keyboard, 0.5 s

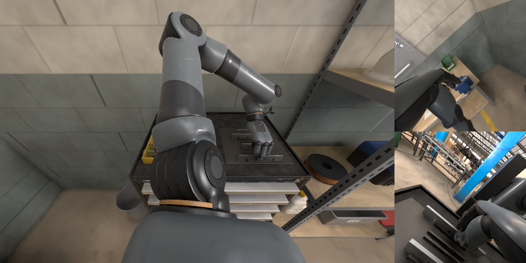R 248 406 351, 0 98 -18, 5 -18 -98, 0, tips 17 39 122, 24 55 124, 6 54 124, -13 40 63. L -442 99 -5, 0 100 0, 100 0 -9, 96, tips 17 13 122, 29 -106 123, 6 -107 125, -18 -107 121. Head -85 39. Camera 437, 0 63 78, 100 0 0

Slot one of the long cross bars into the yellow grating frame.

R> a11 r34 w3 e3 index 0 -1 -1 middle 0 -1 0 ring 0 1 -4
